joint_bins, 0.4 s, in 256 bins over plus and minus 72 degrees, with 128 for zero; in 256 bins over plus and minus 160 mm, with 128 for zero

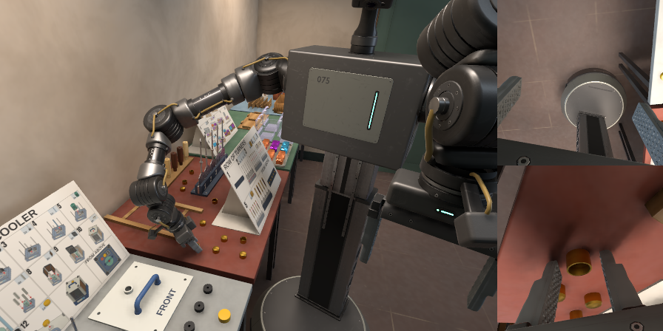R joints 57 45 -94 80 -72 7 151, 364 -345 18, -41 22 -88, -49 -87 1, 39. L joints 129 21 -128 84 -72 38 147, 581 252 465, 0 0 -100, 0 -100 0, 110. Torso joints 835. Camera 917 219 747, -74 -48 -47, -56 83 3

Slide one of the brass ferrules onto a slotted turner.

128 128 128 128 128 128 128 0 128 128 128 128 128 128 128 255 128
